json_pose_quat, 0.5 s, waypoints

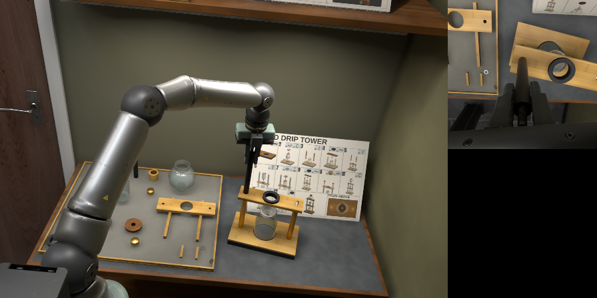R 521 -397 1104, 0 0 -100, 13 -99 0, 17. Base. Camera -553 -290 1910, 81 -2 -59, 4 -100 8
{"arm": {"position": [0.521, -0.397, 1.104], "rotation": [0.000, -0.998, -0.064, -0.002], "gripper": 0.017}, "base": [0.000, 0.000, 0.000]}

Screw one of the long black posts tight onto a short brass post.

{"arm": {"position": [0.520, -0.398, 1.103], "rotation": [0.001, -0.991, 0.132, -0.002], "gripper": 0.000}}
